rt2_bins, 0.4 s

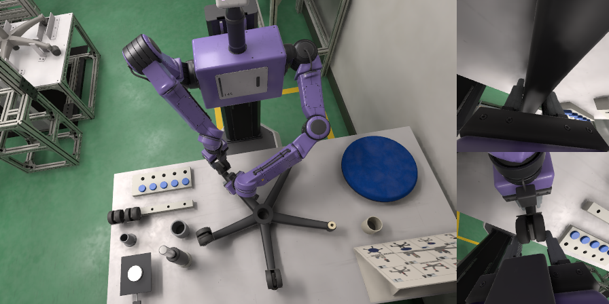R 355 -145 153, 0 0 -100, 60 -80 0, 50. L 401 -115 27, -46 -32 -83, 58 -81 -1, 36. Base. Camera 862 -68 1211, -45 -3 -89, 13 99 -9

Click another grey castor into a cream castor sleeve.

0 128 128 120 128 128 128 148 128 128 128 128 128 128 255 128 128 128
